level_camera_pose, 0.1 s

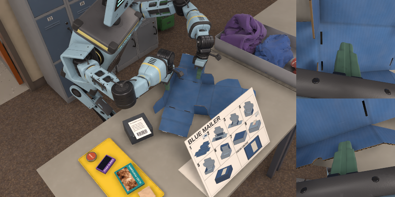R 3 1078 1120, 0 100 0, -39 0 -92, 0. L 178 1095 1211, -16 97 -18, -37 -23 -90, 0. Base. Camera 1188, -7 72 70, 100 9 0
R501770530500600500461500408000 L545774553484597482463477410000 B500500500

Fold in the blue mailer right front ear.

R491774529499600500461500408000 L542784548479596481463474411000
